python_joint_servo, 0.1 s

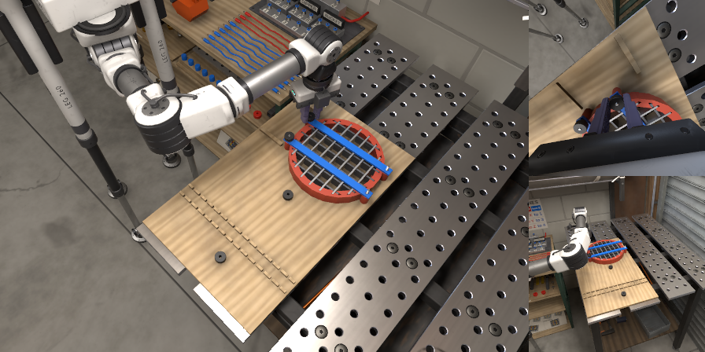R joints 12 104 -84 101 -75 93 -77, 620 322 63, 0 0 -100, 21 98 0, 24. Torso joints 638. Base. Camera 1077 -176 859, -41 32 -85, 60 80 1
arm.servo_j([0.204, 1.815, -1.470, 1.764, -1.312, 1.625, -1.347])
arm.gripper.move(0.024)
torso.move(0.638)
base.move(0.000, 0.000, 0.000)

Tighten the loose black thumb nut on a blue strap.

arm.servo_j([0.212, 1.858, -1.503, 1.770, -1.280, 1.577, -0.825])
arm.gripper.move(0.000)
